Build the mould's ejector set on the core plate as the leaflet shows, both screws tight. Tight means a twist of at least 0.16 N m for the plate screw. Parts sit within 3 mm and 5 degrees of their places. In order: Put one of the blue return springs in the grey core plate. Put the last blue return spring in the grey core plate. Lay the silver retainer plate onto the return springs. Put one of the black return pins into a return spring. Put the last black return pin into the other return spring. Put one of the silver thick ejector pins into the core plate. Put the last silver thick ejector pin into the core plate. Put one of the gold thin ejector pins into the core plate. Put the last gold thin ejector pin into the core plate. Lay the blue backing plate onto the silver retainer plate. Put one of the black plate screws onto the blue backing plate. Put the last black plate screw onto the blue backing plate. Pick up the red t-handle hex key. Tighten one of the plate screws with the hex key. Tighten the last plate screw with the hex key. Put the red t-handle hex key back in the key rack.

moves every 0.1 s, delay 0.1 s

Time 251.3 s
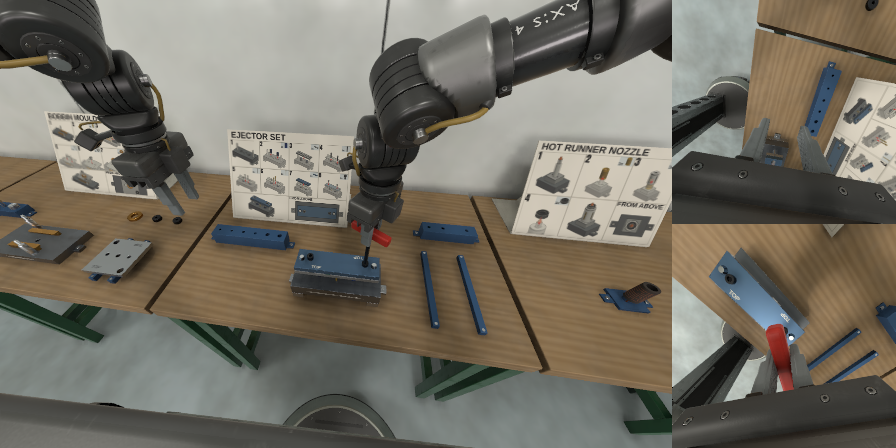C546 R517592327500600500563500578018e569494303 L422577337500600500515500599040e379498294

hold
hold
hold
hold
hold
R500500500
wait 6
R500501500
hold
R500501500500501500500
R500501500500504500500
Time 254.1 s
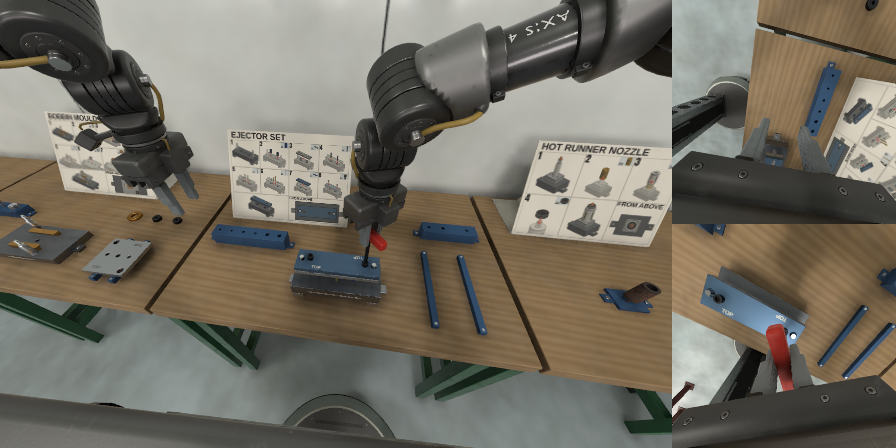C546 R517593327500600500584500554018e570496304 L422577337500600500515500599040e379498294

hold
hold
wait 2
R500501499
hold
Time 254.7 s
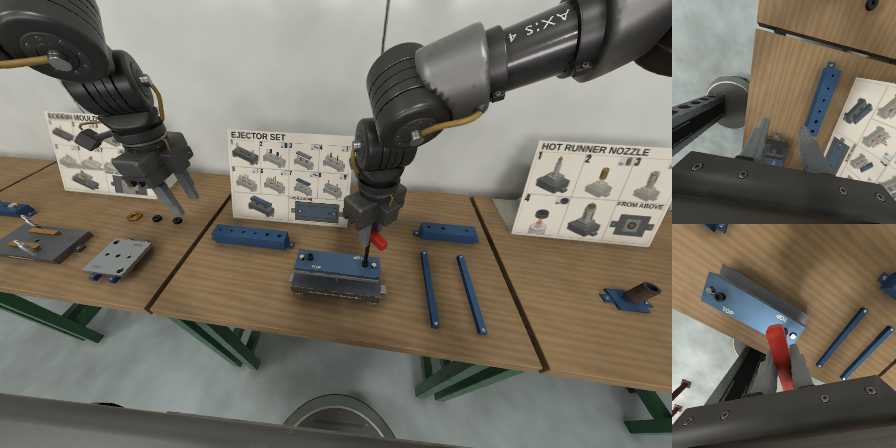C546 R517593327500600500582500557018e570496304 L422577337500600500515500599040e379498294

R500502500
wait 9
R500503500
hold
hold
R500503500500502500500
R500504500500512500500
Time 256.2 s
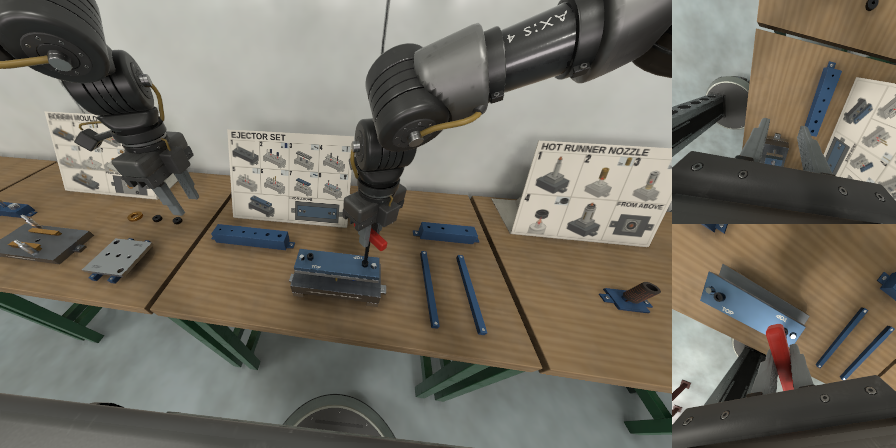C546 R517593327500600500582500557018e569496305 L422577337500600500515500599040e379498294

R500504500500523500500
R501503500500530501500
R501504500500532501500
R501504500499532501500
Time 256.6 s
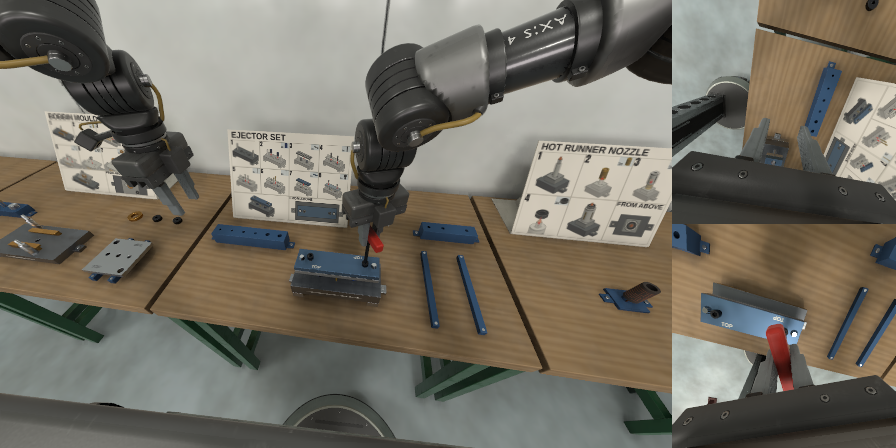C546 R517593327500600500595500531018e570498305 L422577337500600500515500599040e379498294

R500503500499532500500
R501503500499533500500
R501504499500533500500
R501504500500533500500
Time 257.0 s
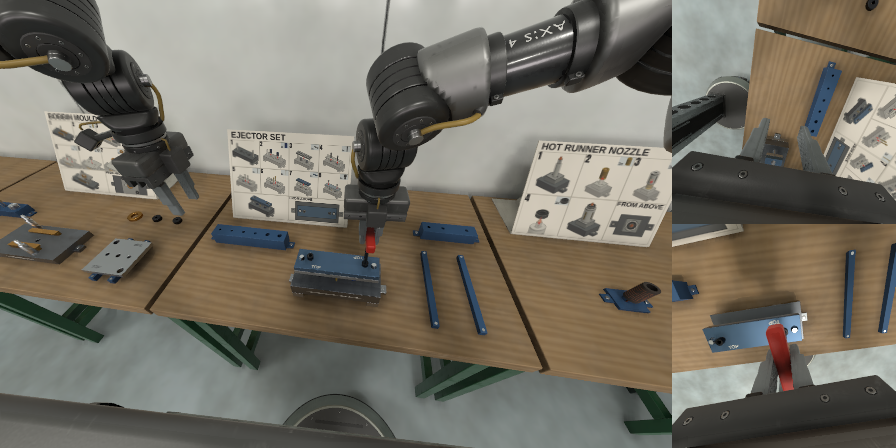C546 R517593327500600500599500488018e572500307 L422577337500600500515500599040e379498294

R501504499500532500500
R501503500499532500500
R501504500499532500500
R501504500499532500500
